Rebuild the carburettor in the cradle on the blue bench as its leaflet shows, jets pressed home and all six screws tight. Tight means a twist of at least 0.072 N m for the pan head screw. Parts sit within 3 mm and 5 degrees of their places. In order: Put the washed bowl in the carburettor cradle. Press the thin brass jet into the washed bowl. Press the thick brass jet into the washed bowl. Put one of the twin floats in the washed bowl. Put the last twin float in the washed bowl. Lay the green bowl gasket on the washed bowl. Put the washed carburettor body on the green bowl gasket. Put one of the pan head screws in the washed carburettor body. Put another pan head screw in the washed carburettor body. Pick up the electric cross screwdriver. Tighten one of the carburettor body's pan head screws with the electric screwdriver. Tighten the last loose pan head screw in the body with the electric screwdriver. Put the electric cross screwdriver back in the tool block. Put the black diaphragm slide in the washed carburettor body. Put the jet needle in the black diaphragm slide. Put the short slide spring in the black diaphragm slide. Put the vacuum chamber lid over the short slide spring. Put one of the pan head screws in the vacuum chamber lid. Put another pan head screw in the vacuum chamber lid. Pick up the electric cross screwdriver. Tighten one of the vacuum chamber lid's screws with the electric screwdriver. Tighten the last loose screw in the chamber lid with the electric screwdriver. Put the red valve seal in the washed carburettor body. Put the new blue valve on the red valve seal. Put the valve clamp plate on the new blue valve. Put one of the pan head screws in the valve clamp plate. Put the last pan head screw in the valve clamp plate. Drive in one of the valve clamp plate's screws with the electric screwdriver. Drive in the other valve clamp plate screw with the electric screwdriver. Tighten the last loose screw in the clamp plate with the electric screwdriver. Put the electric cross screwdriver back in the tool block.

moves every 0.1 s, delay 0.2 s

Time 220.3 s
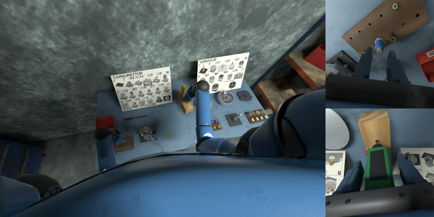C563 R547696373488595529409501458070e552650277 L429715301507599512416500554032e451650219

R500500500
hold
hold
hold
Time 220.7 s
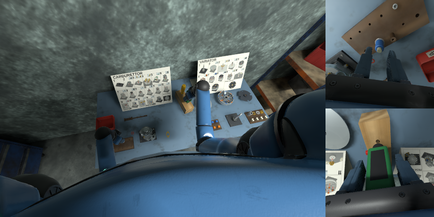C563 R547696373488595529409501458048e552650277 L429715301507599512416500554032e451650219

R500499500
R500494499
R501487498501500501500
R501480499
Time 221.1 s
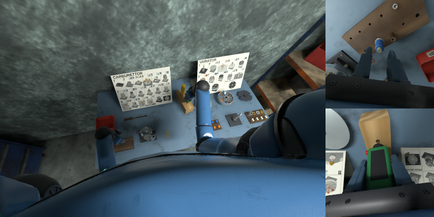C563 R548695373488595529409501458046e552650276 L429715301507599512416500554032e451650219

R501476499
R501473500500500501500
R500472500
R499474500
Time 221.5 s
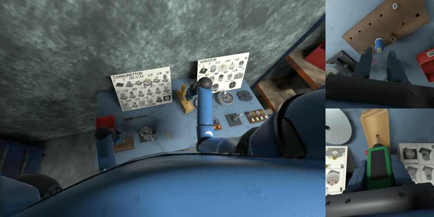C563 R548687373487595530409500458046e552650277 L429715301507599512416500554032e451650219

R499479500
R500488500
hold
hold
